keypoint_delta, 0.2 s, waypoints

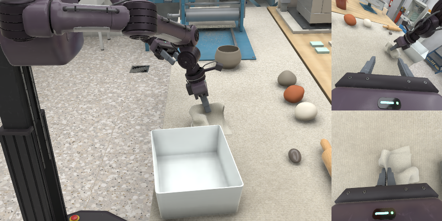R 122 661 1223, 31 95 -2, -2 -2 -100, 4. L 23 560 1433, 58 37 -73, -62 -38 -68, 65. Camera 721, -2 48 88, 100 5 0

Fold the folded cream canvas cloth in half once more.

R503509512499500497499500506 L500500500
